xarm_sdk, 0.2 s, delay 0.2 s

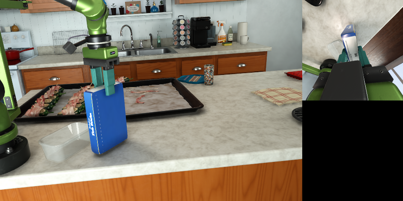R 327 23 1128, 0 0 -100, 74 -67 0, 35. Camera 409 -725 1335, 6 95 -32, 99 -9 -6
arm.set_servo_cartesian([327.3, 22.6, 1128.1, -179.9, -0.1, 48.0])
arm.set_gripper_position(316)

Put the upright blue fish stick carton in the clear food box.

arm.set_servo_cartesian([298.6, 23.7, 1185.8, -179.8, 0.0, 49.9])
arm.set_gripper_position(227)
